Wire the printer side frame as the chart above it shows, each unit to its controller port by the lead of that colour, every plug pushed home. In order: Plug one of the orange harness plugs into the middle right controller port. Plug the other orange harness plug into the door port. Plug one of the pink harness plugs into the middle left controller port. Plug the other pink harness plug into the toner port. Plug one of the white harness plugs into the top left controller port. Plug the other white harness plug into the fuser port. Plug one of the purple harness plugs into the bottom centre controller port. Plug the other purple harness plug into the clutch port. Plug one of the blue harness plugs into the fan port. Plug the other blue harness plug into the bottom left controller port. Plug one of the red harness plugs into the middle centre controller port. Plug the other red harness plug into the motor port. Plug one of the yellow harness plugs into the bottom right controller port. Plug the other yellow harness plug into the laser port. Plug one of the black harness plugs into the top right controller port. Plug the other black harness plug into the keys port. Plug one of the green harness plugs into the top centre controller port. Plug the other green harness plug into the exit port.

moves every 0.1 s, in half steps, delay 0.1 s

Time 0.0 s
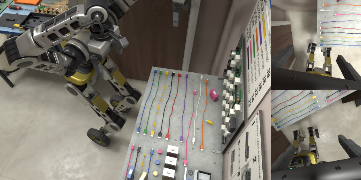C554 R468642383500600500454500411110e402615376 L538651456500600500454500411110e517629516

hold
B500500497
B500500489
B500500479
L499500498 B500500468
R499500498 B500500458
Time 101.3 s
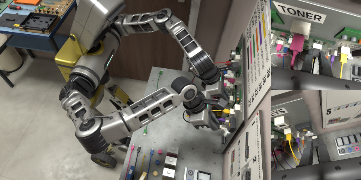C554 R557677338556582486474500403015e461644317 L575686371554583486475500403015e522648447

R502502499 L502500503499500498510
L497500499499500498500
hold
L497496499
L488482503
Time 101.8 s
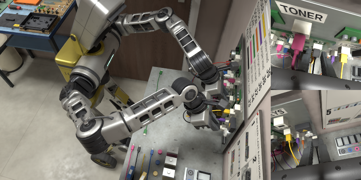C554 R557677338556582486474500403015e461644317 L576686372556582485475500403025e522648448

L472464504
L445460500
R501498502 L423466500
R505488511 L418476510
R512474526 L432482523
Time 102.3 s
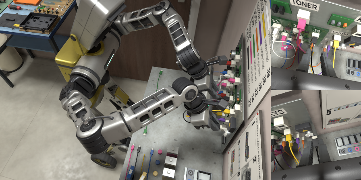C554 R557677338555582486474500403015e461644317 L562678372556581485475500403025e521641451

R523464542 L466492544e501474545
R529464555 L496498553
R529470555e532474546 L509500539
R523478542 L505500518
R511488521
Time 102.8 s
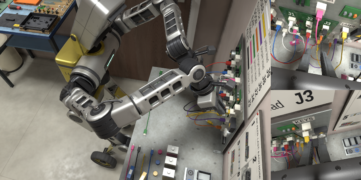C554 R563669350555582485474500403015e468639326 L557676382556582485475500403025e521636462

R503498508
L502500499
hold
hold
R511500495
R520498494
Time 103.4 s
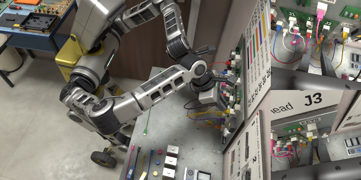C554 R564668352556582486474500403015e470637329 L557676382556582485475500403025e521636462

R521498496
R517498496
R515500497
R515500497
R517500496499500498500
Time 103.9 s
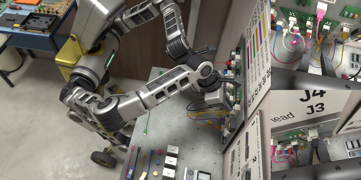C554 R568668351555582486475500403015e473638331 L557676382556582485475500403025e521636462

R517500494
R516500495
R514500493
hold
hold
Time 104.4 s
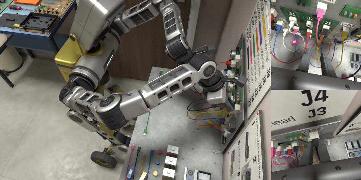C554 R570668350554583486475500403015e475639333 L557676382556582485475500403025e521636462

R513500494
R507500496
R499500496499500496514
R498500497499500498510
hold
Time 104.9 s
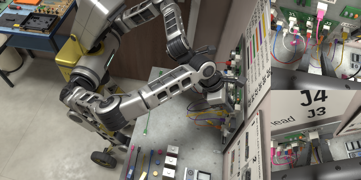C554 R570668350555582486475500403028e474639332 L557676382556582485475500403025e521636462

hold
R497496502
R484478505
R468462506500502500500 L497504507500498500500
R444470498500514500500 L494522538500488500500
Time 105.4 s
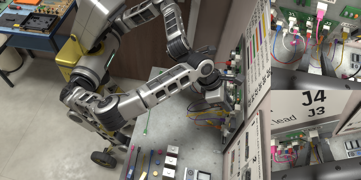C554 R567665351555582485475500403025e473638332 L557676382556582485475500403025e521636462

R423494488500526500503 L488540570500476500503
R415530479500540500500 L485548594500462500500
R414560475501552502495 L483548602500452500497
R410578473501556502500e464496478 L482550605501448502500
R405580476501556502500e468496480 L480552604501446502500
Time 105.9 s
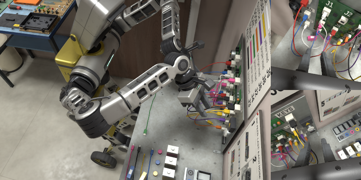C554 R547670347547582468445500417028e462634325 L554687403558581502505500400023e523635473

R404576484501558502505e480498487 L472550600501446502500
R407576494502558503500e492500495 L465548592500448500500
R412580505502556503500 L459548584500448500500
R413580514501556502500 L452548577501446502500
R415580524501558502500 L442550569501446502500e504504502
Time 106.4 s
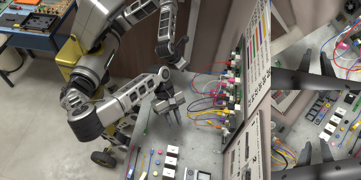C554 R522691345525583450411500455023e457634322 L545700428550582529551499414023e524636481

R418578532503558501500 L433552563501446502500
R423578543503558501500 L426552558501448502500
R425578549501556502500e553512537 L422554553500448500500
R433576551501552502500e554516539 L424550545500450500500
R444570546502548499500e550522532 L431546533500456500500
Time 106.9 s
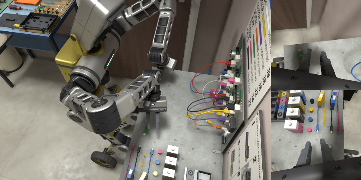C554 R501712356497583445400500505023e468636328 L526714444531582549585499447023e526639481

R463560534502534499500 L451544520501468502500
R478548521502520499500 L473540510501482502500
R492526510 L489524505
R497508502
hold
